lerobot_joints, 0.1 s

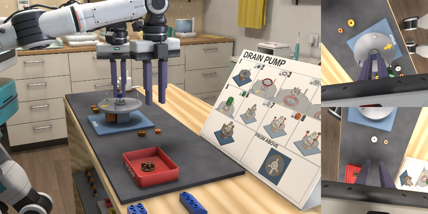R joints 105 11 -100 27 -77 101 -99, 636 -220 148, 0 0 -100, 91 42 0, 29. L joints 107 -4 -99 55 -70 92 -33, 522 -40 116, 0 0 -100, -100 0 0, 14. Torso joints 304. Camera 613 -1081 416, 4 95 -32, 100 -4 0
{"right_j1.pos": 105.5, "right_j2.pos": 11.1, "right_j3.pos": -99.7, "right_j4.pos": 26.8, "right_j5.pos": -77.1, "right_j6.pos": 100.7, "right_j7.pos": -99.4, "right_grip.pos": 22, "left_j1.pos": 107.5, "left_j2.pos": -3.5, "left_j3.pos": -99.1, "left_j4.pos": 55.0, "left_j5.pos": -70.0, "left_j6.pos": 91.9, "left_j7.pos": -32.5, "left_grip.pos": 11, "t1.pos": 303.6}

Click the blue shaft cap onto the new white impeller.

{"right_j1.pos": 105.5, "right_j2.pos": 11.0, "right_j3.pos": -99.7, "right_j4.pos": 26.7, "right_j5.pos": -77.1, "right_j6.pos": 100.7, "right_j7.pos": -99.5, "right_grip.pos": 22, "left_j1.pos": 107.2, "left_j2.pos": -3.6, "left_j3.pos": -99.2, "left_j4.pos": 54.9, "left_j5.pos": -70.1, "left_j6.pos": 91.7, "left_j7.pos": -32.6, "left_grip.pos": 0, "t1.pos": 303.6}
